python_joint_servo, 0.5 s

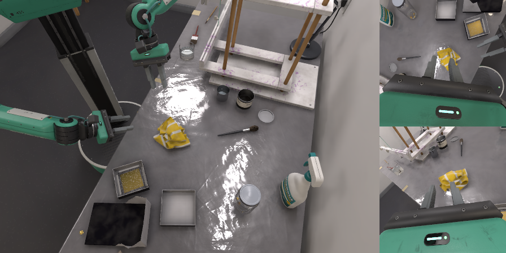R joints 28 19 -58 87 -91 45 -55, 500 107 182, -3 90 -43, 99 -5 -16, 34. L joints 96 60 -117 132 46 -64 52, 509 248 341, 49 -3 -87, -50 -83 -25, 28. Torso joints 931. Camera 1034 119 948, -47 21 -86, 43 90 -1
right.servo_j([0.497, 0.329, -1.005, 1.523, -1.596, 0.791, -0.957])
right.gripper.move(0.034)
left.servo_j([1.678, 1.039, -2.048, 2.308, 0.804, -1.123, 0.903])
left.gripper.move(0.028)
torso.move(0.931)

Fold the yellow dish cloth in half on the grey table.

right.servo_j([0.623, 0.363, -1.115, 1.541, -1.781, 0.949, -0.538])
left.servo_j([1.464, 0.792, -2.185, 2.202, 0.517, -1.332, 1.030])
